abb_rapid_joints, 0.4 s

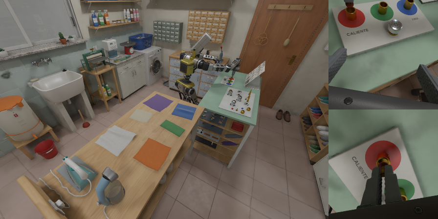R joints 80 31 -66 47 -109 98 0, 595 -311 933, 0 0 -100, 23 -97 0, 7. L joints 83 5 -91 56 -50 55 116, 519 -142 952, -11 -77 -63, -99 14 0, 110. Torso joints 391. Base. Camera -1332 -1322 1797, 44 64 -63, 83 -56 1
T_ROB_R: MoveAbsJ [80.2,30.6,-65.6,47.0,-109.5,98.2,0.1], vmax, fine, tool0;
T_ROB_R: g_MoveTo 6.7;
T_ROB_L: MoveAbsJ [83.4,5.0,-91.1,55.6,-50.0,54.6,115.9], vmax, fine, tool0;
T_ROB_L: g_MoveTo 110.0;
Set_torso [391.5];
Set_base [0.0,0.0,0.0];

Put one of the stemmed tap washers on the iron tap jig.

T_ROB_R: MoveAbsJ [79.5,30.6,-65.7,46.9,-109.6,97.3,0.1], vmax, fine, tool0;
T_ROB_R: g_MoveTo 4.1;
